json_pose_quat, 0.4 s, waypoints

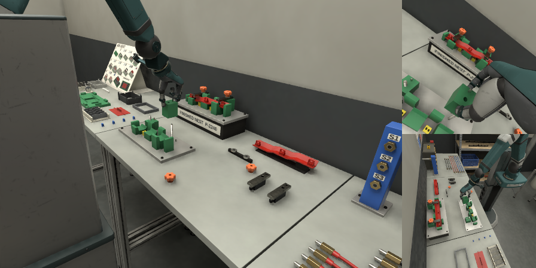R 214 -499 155, 15 5 -99, 4 -100 -4, 24, tips 14 19 124, 15 72 125, 6 45 63. Base. Camera -564 -24 445, 71 -57 -42, -61 -79 3
{"arm": {"position": [0.214, -0.499, 0.155], "rotation": [0.022, -0.997, -0.017, -0.078], "gripper": 0.024, "thumb": [0.014, 0.019, 0.124], "index": [0.015, 0.072, 0.125], "middle": [0.006, 0.045, 0.063]}, "base": [0.000, 0.000, 0.000]}

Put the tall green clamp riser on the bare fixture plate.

{"arm": {"position": [0.195, -0.496, 0.144], "rotation": [0.016, -0.997, -0.008, -0.076], "gripper": 0.009, "thumb": [0.016, 0.039, 0.119], "index": [0.017, 0.052, 0.120], "middle": [0.007, 0.045, 0.063]}, "base": [0.000, 0.000, 0.001]}
